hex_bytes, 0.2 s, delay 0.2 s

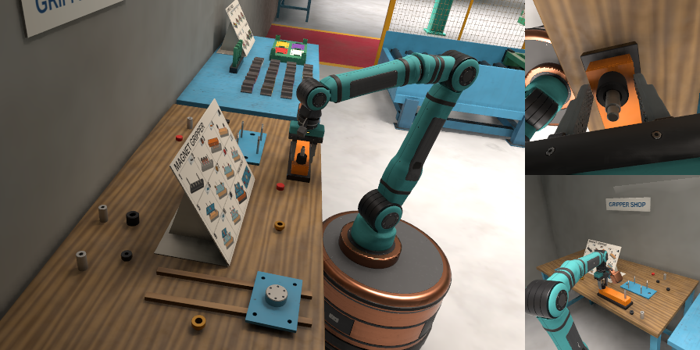R 207 670 1245, 0 100 0, -100 0 9, 50. Base. Camera 745, 6 52 85, 99 -11 0

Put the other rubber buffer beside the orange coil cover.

8168096677E97E27C78B0800800800
